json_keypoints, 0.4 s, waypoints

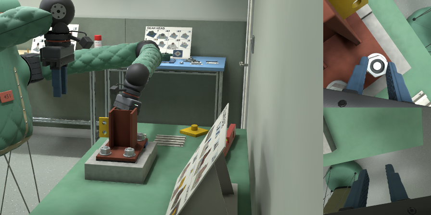R 658 -520 335, 0 0 -100, 14 -99 0, 28. L 648 -88 104, -24 -29 -93, -77 64 0, 30. Camera 1267 -1611 602, -28 93 -24, 96 29 2
{"right": {"points": [658.1, -519.8, 455.1, 654.6, -496.0, 335.2, 661.4, -543.5, 335.1]}, "left": {"points": [676.9, -53.5, 215.5, 629.0, -72.3, 104.3, 667.0, -104.2, 104.4]}}

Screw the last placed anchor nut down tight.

{"right": {"points": [658.1, -520.4, 454.9, 654.6, -496.6, 334.9, 661.4, -544.1, 334.9]}, "left": {"points": [676.3, -53.4, 215.2, 621.8, -66.8, 103.8, 674.4, -110.0, 104.1]}}
